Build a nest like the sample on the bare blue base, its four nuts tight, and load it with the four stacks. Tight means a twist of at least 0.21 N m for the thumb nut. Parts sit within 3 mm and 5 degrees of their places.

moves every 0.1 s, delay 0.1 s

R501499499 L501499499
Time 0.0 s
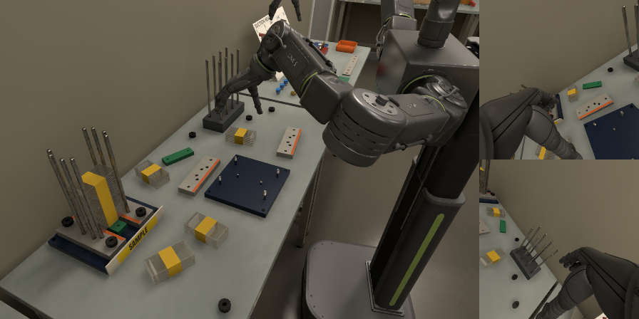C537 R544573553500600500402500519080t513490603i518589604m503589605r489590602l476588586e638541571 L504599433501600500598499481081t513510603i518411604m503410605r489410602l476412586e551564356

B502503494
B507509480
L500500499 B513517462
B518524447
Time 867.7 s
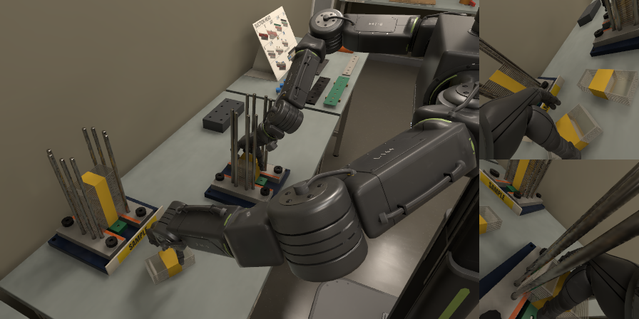C537 R510648440500600501409500542076t513494605i520584605m506583605r492534554l482532549e566566487 L465656370500600499557500418076t512505605i520416605m506416605r491467555l482467550e527571314

Rr500500501
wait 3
R502497500
R502495500
R501491500
R501488501
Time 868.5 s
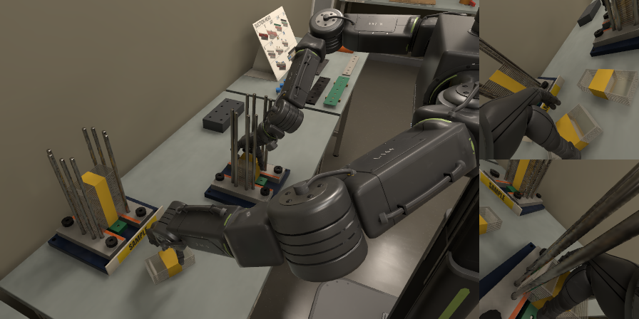C537 R510647440500600501409500542077t513494605i520584605m506583605r491534555l482533550e566566487 L465656370500600499557500418076t512505605i520416605m506416605r491467555l482467550e527571314

R501483501
R502480502
R502475502
R501471501e502481503
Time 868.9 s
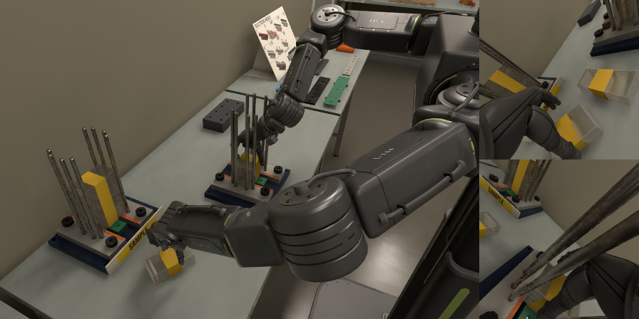C537 R510642441500600501409500542077t513494605i520584605m506583605r491534555l482533550e567563488 L465656370500600499557500418076t512505605i520416605m506416605r491467555l482467550e527571314

R502469501e503479504
R502468501e503479503
R502468501e504480504
R502468500e504481503
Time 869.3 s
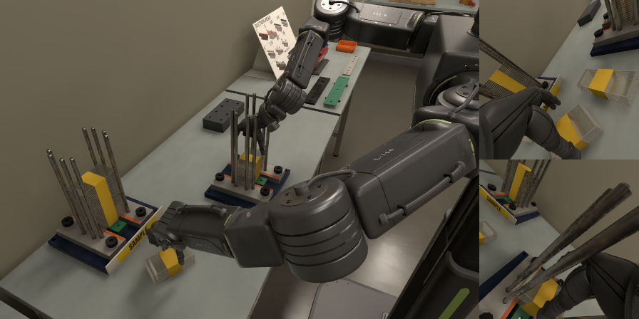C537 R510632441500600501409500542077t513494605i520584605m506583605r491534555l482533550e568556490 L465656370500600499557499418076t512505605i520416605m506416605r491467555l482467550e527571314

R502468500e504481503
R502468500e505482503
R502468500e505481502
R502469500e505477499
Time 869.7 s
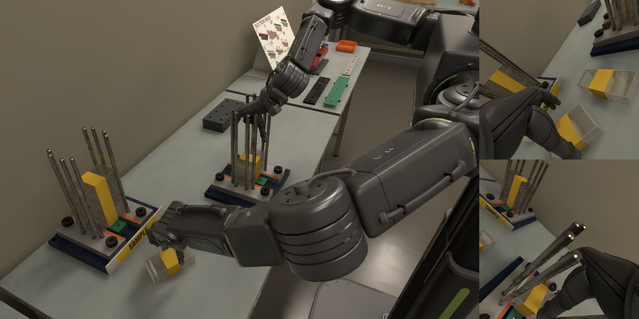C537 R510621441500600501409500542077t513494605i520584605m506583605r491534555l482533550e569549491 L465656370500600500557500418076t512505605i520416605m506416605r491467555l482467550e527571314

R501468500e505471496
R501468499e505472495
R500468499
R500468500
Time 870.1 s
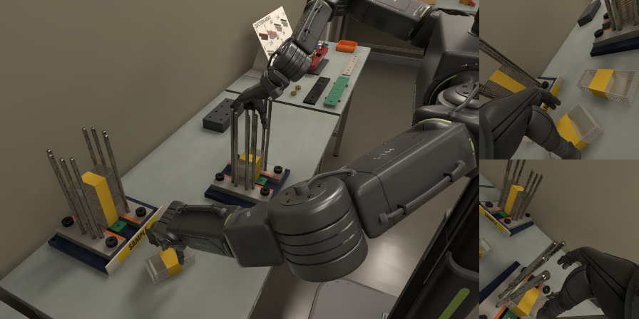C537 R510611441500600501409500542077t513494605i520584605m506583605r491534555l482533550e571540491 L465656370500600499557499418076t512505605i520416605m506416605r491467555l482467550e527571314

R501468501e506491504
R502468501e506491504
R503469502e507489503
R503470504
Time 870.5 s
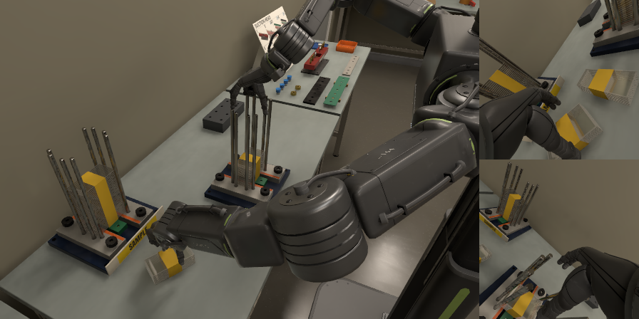C537 R510600440500600501409500542077t513494605i520584605m506583605r491534555l482533550e574536491 L465656370500600499557499418076t512505605i520416605m506416605r491467555l482467550e527571314

R506475511500498500500
R510481519500496500500
R516488529500495500500
R519493535500494500500
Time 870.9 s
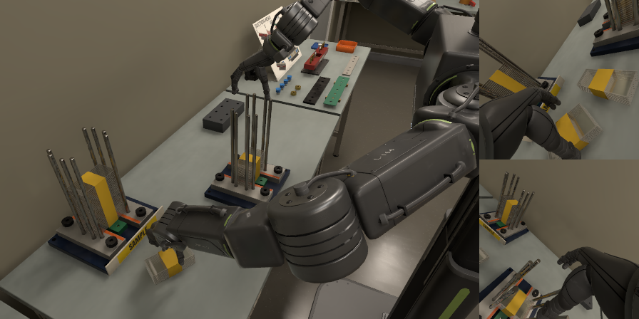C537 R511591443500600501408500540077t513494605i520584605m506583605r491534555l482533550e578532495 L465656370500600500557500418076t512505605i520416605m506416605r491467555l482467550e527571314

R521496539500494500500e532502533
R521498539500493500500e534503532
R521498539500493500500e536505531
R520497539500493500500e537507529
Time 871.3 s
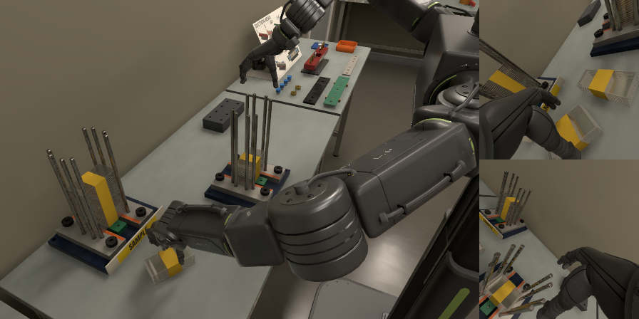C537 R518589456500600501406500533077t513494605i520584605m506583605r491534555l482533550e588532506 L465656371500600499557499418076t512505605i520416605m506416605r491467555l482467550e527571314

R521496539500494499500e538508527
R522497539500494499500e539509525
R522497538500493499500
R521498538500493500500
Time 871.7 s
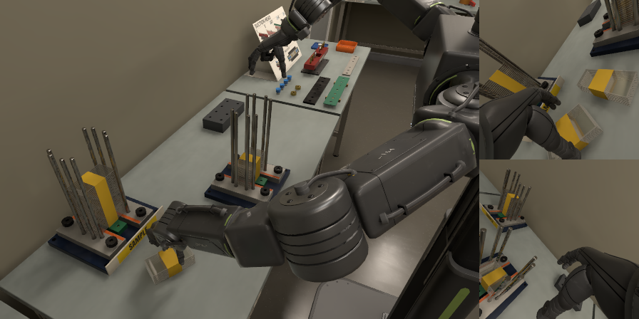C537 R524588469500600500403500525077t513494605i520584605m506583605r491534555l482533550e602535516 L465656370500600500557500418076t512505605i520416605m506416605r491467555l482467550e527571314

R520499538500493500500
R520501538500494500500
R520507537500495500500
R519513536500495500500
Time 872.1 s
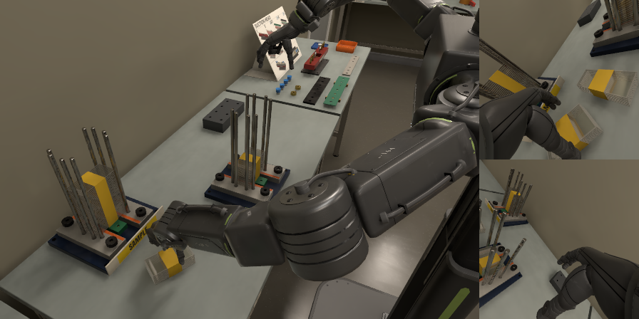C537 R531588482500600500401500517077t513494605i520584605m506583605r491534555l482533550e616540523 L465656370500600499557500418076t512505605i520416605m506416605r491467555l482467550e527571314

R518519536500495500500
R516523536500496500500e529517506
R516525535500496500500e527516505
R515525535501496500500
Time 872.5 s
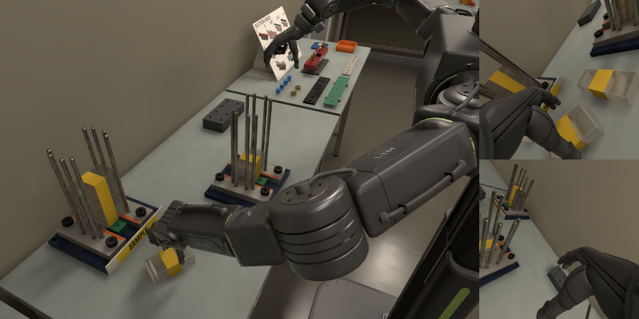C537 R537593495500600500401500511077t513494605i520584605m506583605r491534555l482533550e628546527 L465656371500600499557500418076t512505605i520416605m506416605r491467555l482467550e527571314

R515525536501496500500
R514525537501496500500
R515525536500496500500
R515524534500496500500
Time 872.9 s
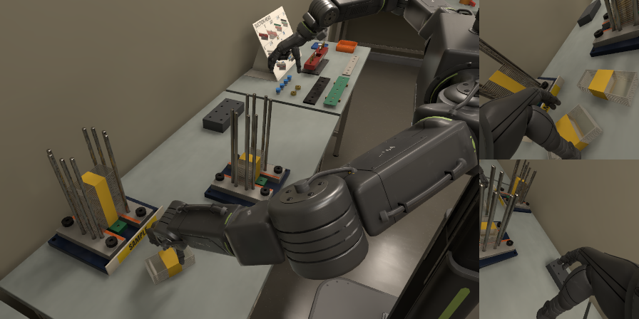C537 R541602507500600500400500506077t513494605i520584605m506583605r491534555l482533550e637552528 L465656371500600499557499418076t512505605i520416605m506416605r491467555l482467550e527571314

R513520527500497500500
R510515520
R506508511500499500500
hold
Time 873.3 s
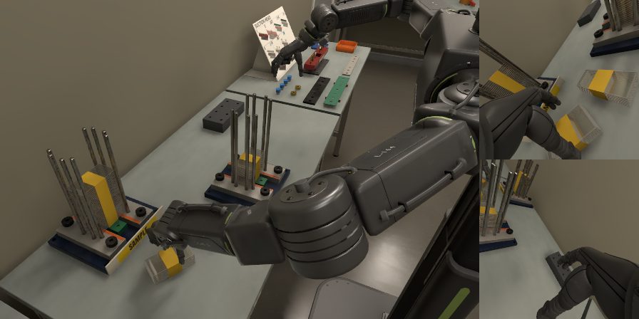C537 R545610518500600500400500502077t513494605i520584605m506583605r491534555l482533550e643556528 L465656371500600499557499418076t512505605i520416605m506416605r491467555l482467550e527571314

hold
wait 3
R501499498
hold
hold
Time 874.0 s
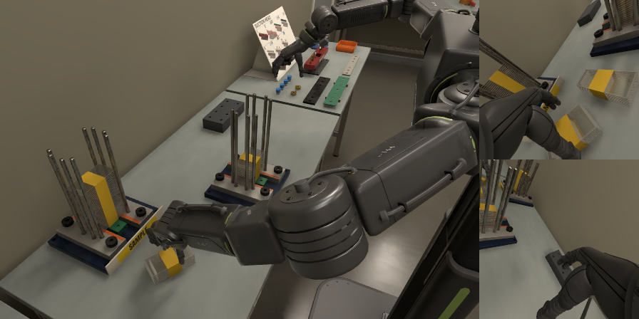C537 R546611519500600500400500502077t513494605i520584605m506583605r491534555l482533550e643556528 L465656371500600499557499418076t512505605i520416605m506416605r491467555l482467550e527571314

hold
R501499499
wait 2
L501501499
L501504499
L501509499
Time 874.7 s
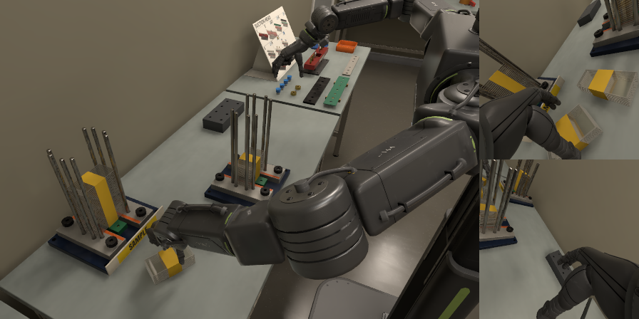C537 R546611519500600500400500502077t513494605i520584605m506583605r491534555l482533550e643556528 L465656371500600499557499418076t512505605i520416605m506416605r491467555l482467550e527571314

L501513499
L501514500
L500515500
L500515499
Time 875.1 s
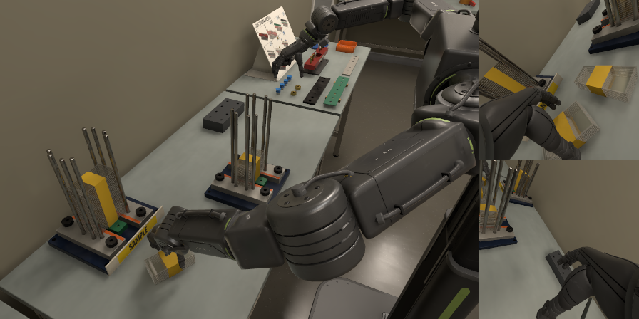C537 R546611519500600500400500502077t513494605i520584605m506583605r491534555l482533550e643556528 L465660370500600499557499418076t512505605i520416605m506416605r491467555l482467550e526574315

L501515499
L502512499
L501508500
hold
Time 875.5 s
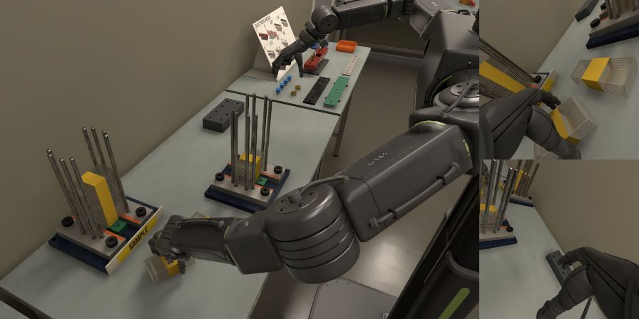C537 R546611519500600500400500502077t513494605i520584605m506583605r491534555l482533550e643556528 L465665370500600499557499418076t512505605i520416605m506416605r491467555l482467550e526577317

hold
hold
hold
Lt500496500i500505500m500505500
hold
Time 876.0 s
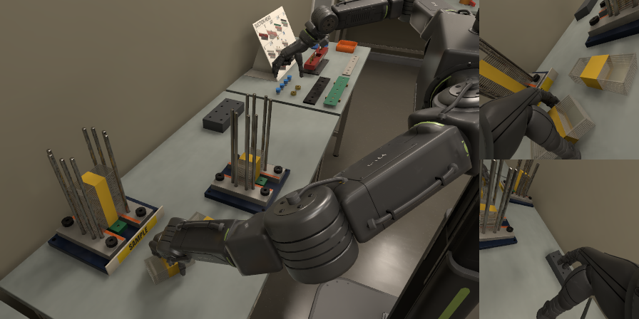C537 R546611519500600500400500502077t513494605i520584605m506583605r491534555l482533550e643556528 L465666370500600499557499418076t512505605i520417605m506417605r491467555l482467550e526578317

Lt500496500i500505500m500505500
Lt500496500i500505500m500505500
Lt500496500i500505500m500505500
Lt500496500i500505500m500505500
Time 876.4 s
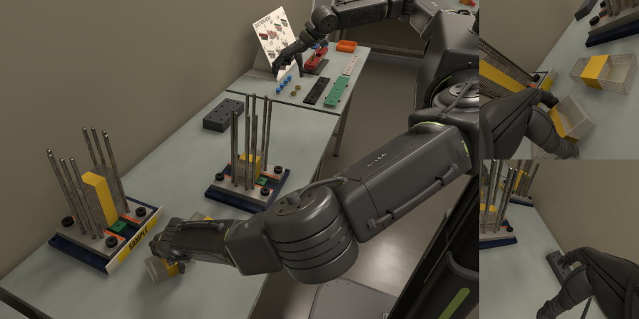C537 R546611519500600500400500502077t513494605i520584605m506583605r491534555l482533550e643556528 L465666370500600499557499418063t513499605i520424605m505423605r491467555l482467550e526578317

Lt500496500i500505500m500505500
Lt500496500i500505500m500505500
Lt500496500i500505500m500505500
Lt500501500i500505500m500505500
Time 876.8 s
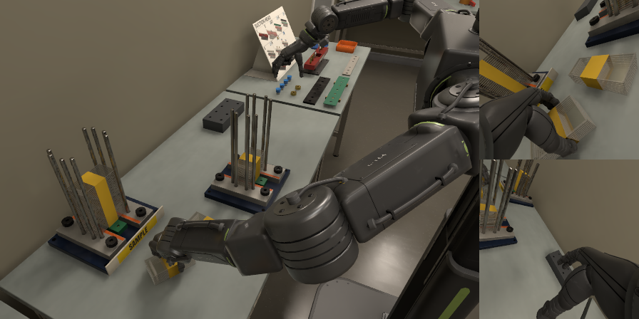C537 R546611519500600500400500502077t513494605i520584605m506583605r491534555l482533550e643556528 L465666370500600499557499418053t513495605i520430605m505429605r491467555l482467550e526578317

Lt500496500i500502500m500501500
Lt501487500i500504500m500504500r500499498l500500499
Lt501478498i499507499m500506498r500500497l500500498
Lt501479498i499509499m500508498l501500498
Lt501479498i499511499m499511498r500500498l501500498
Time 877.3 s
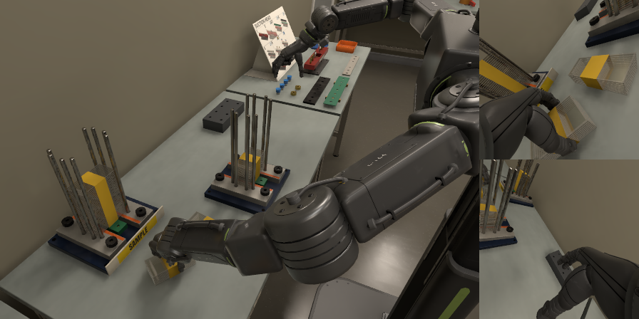C537 R546611519500600500400500502077t513494605i520584605m506583605r491534555l482533550e643556528 L465666370500600499557499418051t513494605i520431605m506430605r491466554l482467549e526578317

Lr500500498l501500498
Lr500500498
Lm500510498r500500498l500500498
L501498500
L501497500t501479497r500499498l500500498
L501493500
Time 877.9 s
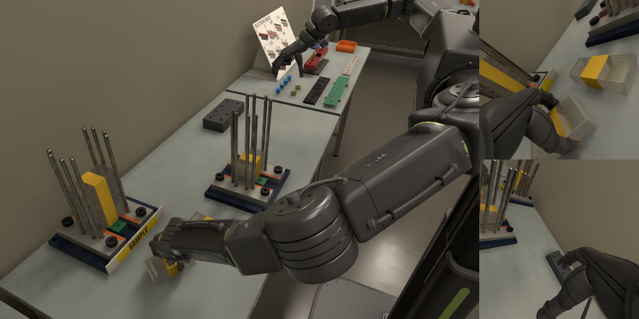C537 R546611519500600500400500502077t513494605i520584605m506583605r491534555l482533550e643556528 L465666370500600499557499418050t513493605i520431605m505431605r491466550l483467545e526578317

L501490500
L502486500r500499498l500499499
L502483500
L503479502e498483497
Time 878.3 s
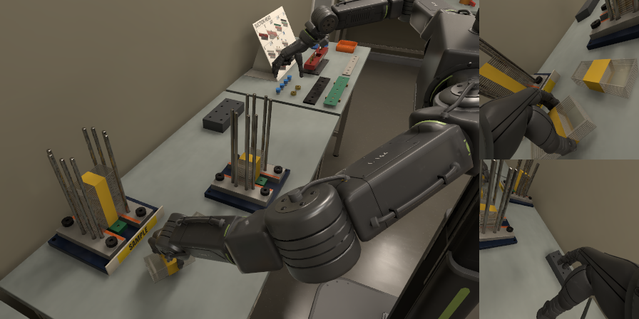C537 R546611519500600500400500502077t513494605i520584605m506583605r491534555l482533550e643556528 L465663370500600499557499418050t513493605i520431605m505431605r492465548l482467544e526576316

L503474504500499500500e498479496
Re497499500 L505469506500498500500
L507465508e502476493
L509462511500498500500e504479491
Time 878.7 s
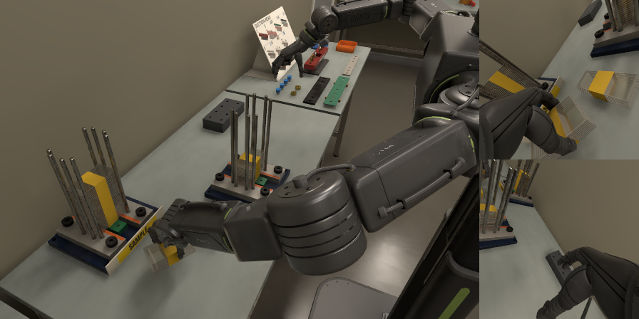C537 R546611519500600500400500502077t513494605i520584605m506583605r491534555l482533550e643557528 L466654372500600499558500419050t513493605i520431605m505431605r492465548l482466543e526569314

Re497498500 L510461512500497500500e505483491
L510460513
L510459513500497499500
L510460513500497499500e505491493
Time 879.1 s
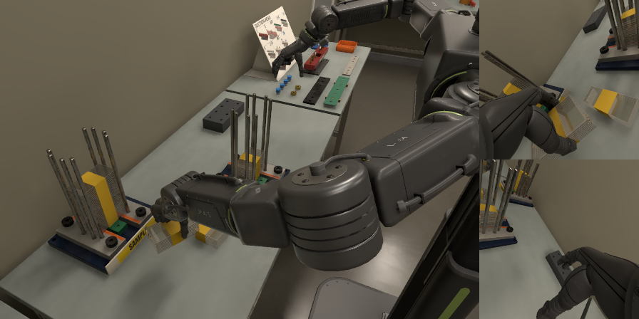C537 R546611519500600500400500502077t513494605i520584605m506583605r491534555l482533550e643556528 L469641376500600499561500421050t513493605i520431605m505431605r492465548l482466543e528562311

L510460513
L509460512500498500500
L509460512500498500500
L510460511500497500500
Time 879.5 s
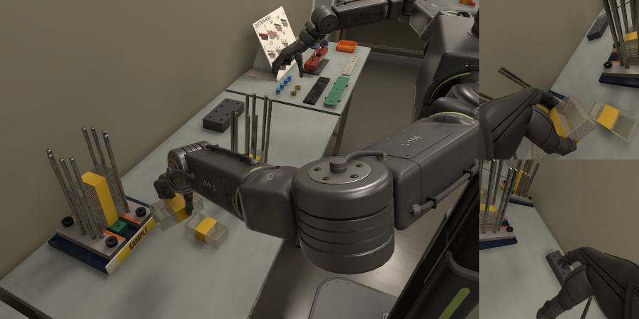C537 R546611519500600500400500502077t513494605i520584605m506583605r491534555l482533550e643557528 L471627380500600499563499422050t513493605i520431605m505431605r492465548l482466543e530559308

L510460512500497500500
L511460513500497500500
L510459513500498500500
L510459512500498500500
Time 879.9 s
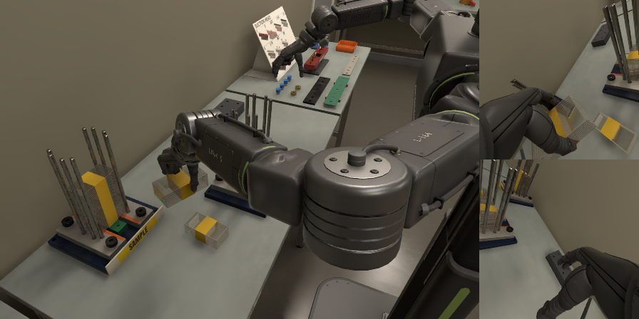C537 R546611519500600500400500502077t513494605i520584605m506583605r491534555l482533550e643557528 L475614385500600499566500425050t513493605i520431605m505431605r492465548l482466543e531555307

L509459512500497500500e499484504
L510460512
L510459512500497500500
L511460513500497500500
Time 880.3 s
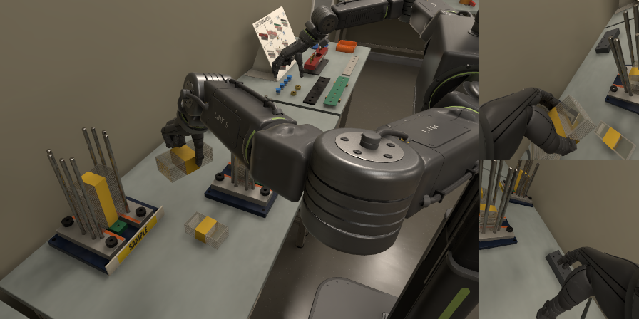C537 R546611519500600500400500502077t513494605i520584605m506583605r491534555l482533550e643557528 L478600389500600499568500427050t513493605i520431605m505431605r492465548l482466543e531551307

L511462514500497500500
L513469517500497500500
L515478521500496500500
L518488526500495500500e491485518
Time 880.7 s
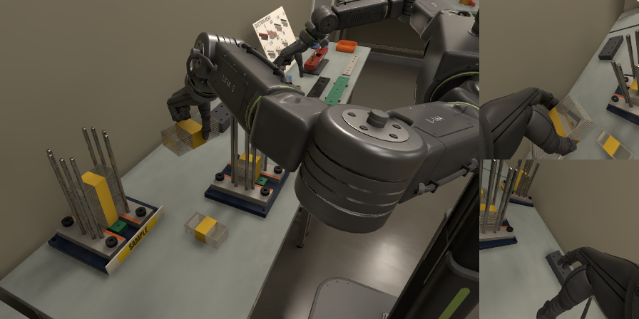C537 R546611519500600500400500502077t513494605i520584605m506583605r491534555l482533550e643557528 L481588394500600499571500430050t513493605i520431605m505431605r492465548l482466543e531546310

L521494530500494500500e490484522
L522498533500494500500
L523500534500494499500
L522500534501494500500
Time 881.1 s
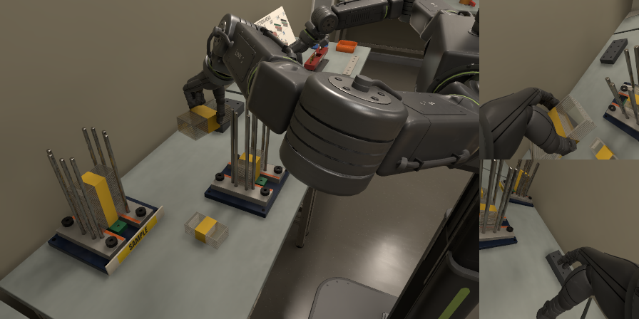C537 R546611519500600500400500502077t513494605i520584605m506583605r491534555l482533550e643556528 L488586405500600499576499435050t513493605i520431605m505431605r492465548l482466543e528541316

L520499533501494500500
L520499533501494500500
L521499533500494500500e492483536
L522500533500494500500e494480538
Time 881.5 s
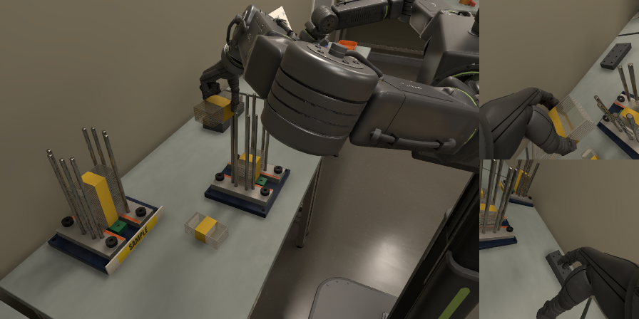C537 R546611519500600500400500502077t513494605i520584605m506583605r491534555l482533550e643557528 L495586417500600499581499441050t513493605i520431605m505431605r492465548l482466543e524537326

L523500533500494500500e496481539
L522499532501494500500
L521499531500493500500
L520499531500493500500
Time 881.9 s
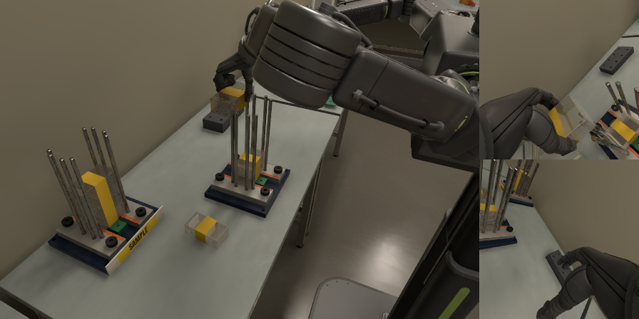C537 R546611519500600500400500502077t513494605i520584605m506583605r491534555l482533550e643557528 L502586429500600499585499447050t513493605i520431605m505431605r492465548l482466543e522531339

L520499532500494500500
L520500531501494500500e502489540
L519501528501495500500e507484539
L516504522501495500500e508485533
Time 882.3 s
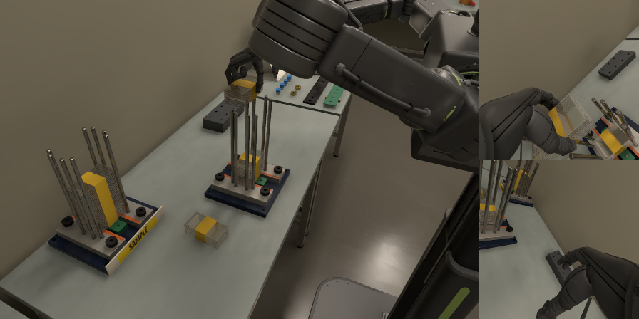C537 R546611519500600500400500502077t513494605i520584605m506583605r491534555l482533550e643557528 L509586440501600499589499454050t513493605i520431605m505431605r492465548l482466543e521528353

L512508515
L506511508
L503512503
L501511500
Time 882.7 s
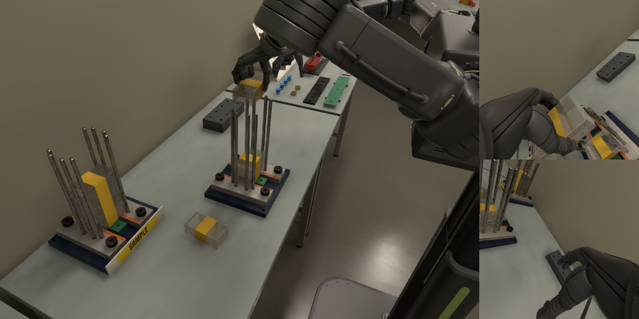C537 R546611519500600500400500502077t513494605i520584605m506583605r491534555l482533550e643556528 L512589446501600499590499457050t513493605i520431605m505431605r492465548l482466543e523524362

R500499498 L501509498
L501505498
Lt500480498r500499499l500499500
L501500499500499501500
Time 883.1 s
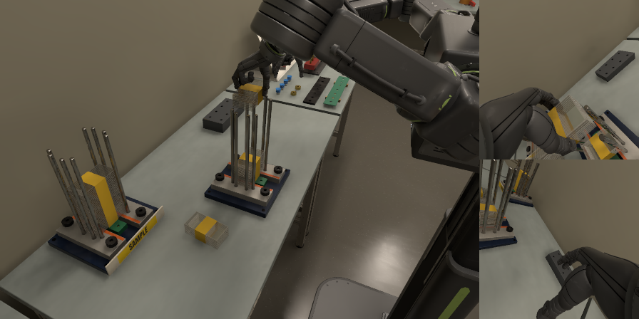C537 R546611519500600500400500502077t513494605i520584605m506583605r491534555l482533550e643556528 L512592446501600500590499457050t513493605i520431605m505431605r492465547l482466543e522526363

hold
hold
L500499498500500500500
hold
hold
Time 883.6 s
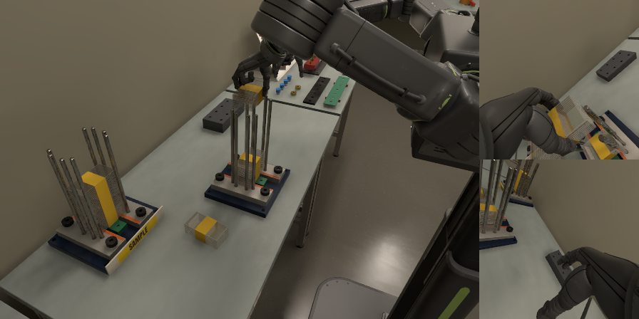C537 R546611519500600500400500502077t513494605i520584605m506583605r491534555l482533550e643556528 L512592447500600500591500458050t512493605i520431605m505431605r492464547l482465543e522526364

L502500497
L502501497500499500500
L503501496
L502501496
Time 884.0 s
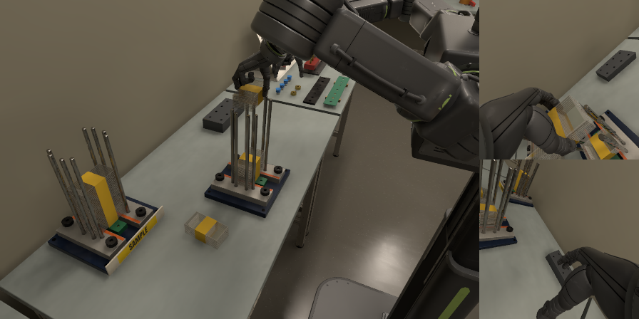C537 R546611519500600500400500502077t513494605i520584605m506583605r491534555l482533550e643556528 L512592446500600500591500458050t512493605i520431605m505431605r492464547l482465543e522526364

hold
hold
hold
hold
